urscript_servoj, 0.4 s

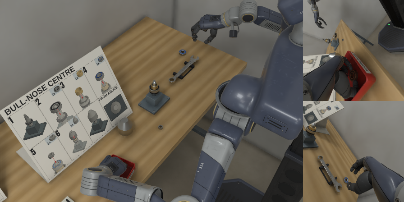R joints 86 59 -86 126 50 -61 10, 450 -242 157, 28 -3 -96, 88 39 25, 33, tips 15 23 125, 24 71 126, 6 70 125, -10 40 66, -21 40 59. L joints 95 73 -105 80 119 -69 -122, 374 421 3, 32 0 -95, 0 100 0, 21, tips 17 -22 107, 17 -70 108, 6 -45 63, -10 -43 56, -22 -42 51. Torso joints 629. Base. Camera -100 815 1077, 41 -53 -75, -79 -61 0
servoj([1.5068, 1.0334, -1.4942, 2.2028, 0.8725, -1.0681, 0.1722]) # right
rq_move(168) # right
set_thumb([0.015, 0.023, 0.125]) # right
set_index([0.024, 0.071, 0.126]) # right
set_middle([0.006, 0.070, 0.125]) # right
set_ring([-0.010, 0.040, 0.066]) # right
set_little([-0.021, 0.040, 0.059]) # right
servoj([1.6621, 1.2823, -1.8347, 1.3880, 2.0784, -1.2077, -2.1349]) # left
rq_move(200) # left
set_thumb([0.017, -0.022, 0.107]) # left
set_index([0.017, -0.070, 0.108]) # left
set_middle([0.006, -0.045, 0.063]) # left
set_ring([-0.010, -0.043, 0.056]) # left
set_little([-0.022, -0.042, 0.051]) # left
set_torso([0.629])
set_base([0.000, 0.000, 0.0000])

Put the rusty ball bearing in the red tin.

servoj([1.3836, 1.1463, -1.5336, 1.8080, 1.4231, -0.8737, -0.6867]) # right
rq_move(167) # right
set_little([-0.022, 0.040, 0.059]) # right
servoj([1.6744, 1.3652, -1.7760, 1.4781, 2.1151, -1.2350, -2.0352]) # left
rq_move(182) # left
set_thumb([0.016, -0.017, 0.107]) # left
set_index([0.016, -0.075, 0.108]) # left
set_middle([0.006, -0.044, 0.069]) # left
set_ring([-0.010, -0.042, 0.061]) # left
set_little([-0.022, -0.041, 0.055]) # left
set_base([0.000, 0.000, -0.0001])
